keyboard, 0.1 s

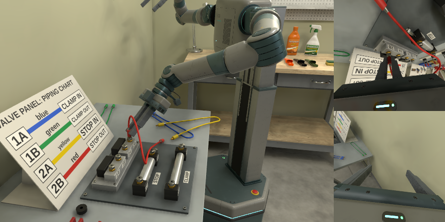R -114 66 1733, -68 64 -36, -57 -16 80, 128. L -130 455 828, -60 69 -40, 56 0 -83, 13. Base. Camera 549, 0 41 91, 100 0 0

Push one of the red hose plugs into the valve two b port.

L> f1 x13
